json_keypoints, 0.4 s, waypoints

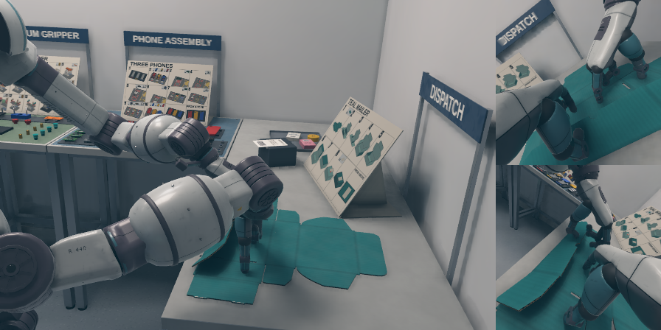R 741 -61 870, 0 -4 -100, 14 99 -4, 70, tips 22 2 154, 17 129 151, 9 55 81. L 720 86 885, 14 -2 -99, -98 13 -14, 24, tips 24 -27 131, 25 -90 135, 8 -54 93. Base. Camera 705 -994 1447, 2 93 -36, 100 -1 4
{"right": {"points": [740.6, -55.9, 989.6, 734.3, -105.2, 871.5, 747.0, -16.5, 867.9], "thumb": [22.0, 2.3, 154.1], "index": [17.5, 129.5, 151.4], "middle": [8.9, 55.5, 80.6]}, "left": {"points": [703.2, 89.1, 1004.0, 698.0, 89.5, 882.0, 741.6, 83.5, 888.3], "thumb": [23.6, -27.4, 131.4], "index": [25.2, -90.0, 135.3], "middle": [8.3, -54.4, 92.7]}, "base": [0.0, 0.0, 0.000]}

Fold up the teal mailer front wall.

{"right": {"points": [743.1, -54.0, 972.3, 736.1, -101.7, 856.2, 746.4, -27.7, 849.4], "thumb": [21.4, 4.9, 154.4], "index": [21.5, 112.2, 155.4], "middle": [8.9, 55.5, 80.0]}, "left": {"points": [705.0, 90.8, 1015.9, 699.3, 91.4, 893.9, 743.9, 85.3, 900.3], "thumb": [23.6, -26.3, 133.3], "index": [25.2, -90.1, 135.4], "middle": [8.2, -54.4, 92.8]}}
